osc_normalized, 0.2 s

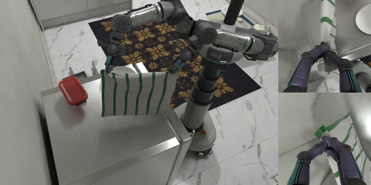R 466 -383 301, 64 -8 -76, -77 -3 -64, 0, tips 0 -1 95, 8 2 97, -8 -3 95. L 383 -167 302, 47 -48 -74, -88 -33 -35, 0, tips 0 2 96, 8 2 97, -8 -5 97. Camera 934 -80 860, -58 -22 -79, -36 93 0

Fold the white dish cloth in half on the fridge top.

[-0.131, -0.045, 0.000, 0.023, 0.059, -0.037, 1.00, 0.000, 0.000, 0.000, 0.000, 0.000, 0.000, 0.000, 0.000, 0.000, -0.134, -0.049, -0.006, -0.051, 0.096, -0.002, 1.00, 0.000, 0.000, 0.000, 0.000, 0.000, 0.000, 0.000, 0.000, 0.000]
